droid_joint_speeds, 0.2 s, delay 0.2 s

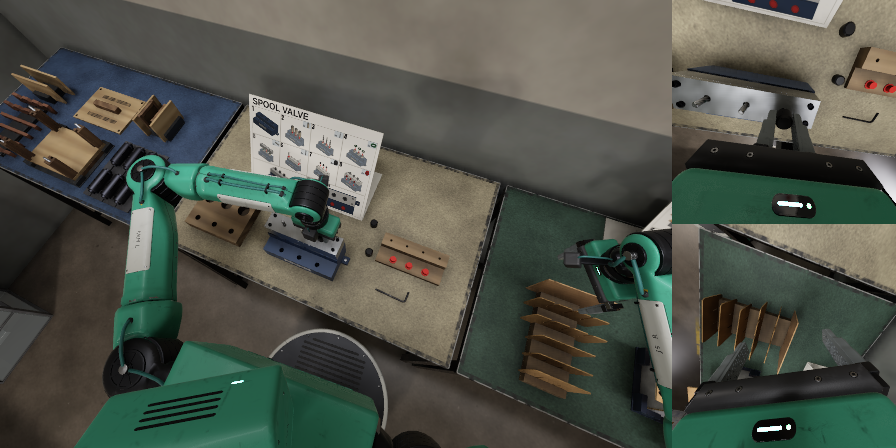R joints 92 79 -76 102 -86 106 91, 502 -518 232, 0 0 -100, 92 39 0, 110. L joints 91 31 -86 118 93 -93 81, 469 71 155, 0 0 -100, -10 -100 0, 23. Torso joints 594. Base. Camera 209 -113 942, 36 18 -92, 31 -95 -7

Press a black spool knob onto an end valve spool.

[0.00, 0.00, 0.00, 0.00, 0.00, 0.00, 0.00, 0.00, 0.01, 0.00, -0.01, 0.03, -0.04, 0.00, 0.02, 0.66, 0.001, 0.000, 0.000, 0.00]
